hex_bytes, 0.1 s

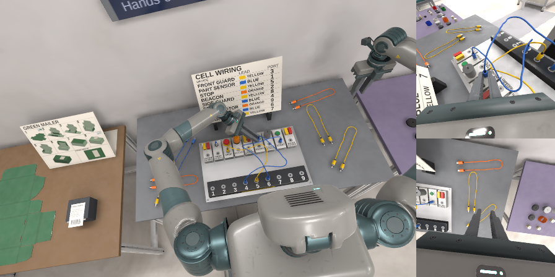R 511 885 643, 0 100 0, 99 0 13, 26. L 82 1077 549, 69 67 -28, -38 0 -92, 14. Base. Camera 1163, -13 88 46, 99 15 0

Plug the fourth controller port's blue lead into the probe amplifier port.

800800800800800800CB0800800800800800800FFF800800800
